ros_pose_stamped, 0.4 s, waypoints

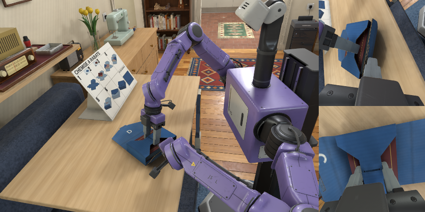R 483 23 52, 13 11 -99, 64 -77 0, 45. L 431 129 64, 16 -73 -67, -45 55 -70, 0. Base. Camera 457 772 685, -2 -84 -54, -100 7 -7
right_pose: {position: {x: 0.4826, y: 0.0232, z: 0.0515}, orientation: {x: -0.938, y: -0.337, z: -0.081, w: 0.031}}
right_gripper: {position: 0.0454}
left_pose: {position: {x: 0.4308, y: 0.1286, z: 0.0640}, orientation: {x: 0.246, y: -0.879, z: 0.407, w: 0.025}}
left_gripper: {position: 0.0000}
base: {forward: 0.0000, left: 0.0000, turn_left: 0.000}

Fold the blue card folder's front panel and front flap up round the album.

right_pose: {position: {x: 0.4815, y: 0.0239, z: 0.0465}, orientation: {x: -0.937, y: -0.338, z: -0.082, w: 0.028}}
right_gripper: {position: 0.0604}
left_pose: {position: {x: 0.4268, y: 0.1312, z: 0.0567}, orientation: {x: 0.246, y: -0.878, z: 0.409, w: 0.023}}
left_gripper: {position: 0.0042}
base: {forward: 0.0000, left: 0.0000, turn_left: 0.001}
